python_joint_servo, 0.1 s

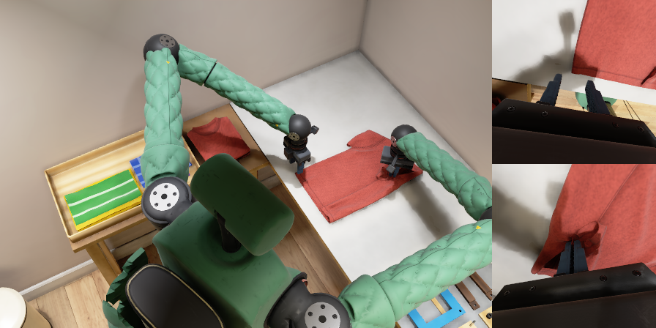R joints 90 24 -113 87 90 -67 -142, 838 -39 30, 1 -1 -100, -41 91 -1, 3. L joints 101 52 -124 122 -98 63 -131, 618 236 60, -2 -3 -100, -35 -94 4, 44. Torso joints 700. Base. Camera -273 -394 1620, 41 41 -82, 67 -74 -4
right.servo_j([1.573, 0.418, -1.965, 1.511, 1.579, -1.177, -2.474])
right.gripper.move(0.003)
left.servo_j([1.755, 0.912, -2.170, 2.135, -1.702, 1.102, -2.281])
left.gripper.move(0.044)
torso.move(0.700)
base.move(0.000, 0.000, 0.000)

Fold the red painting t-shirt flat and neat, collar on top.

right.servo_j([1.577, 0.423, -1.956, 1.513, 1.590, -1.184, -2.472])
right.gripper.move(0.000)
left.servo_j([1.755, 0.912, -2.170, 2.135, -1.702, 1.101, -2.282])
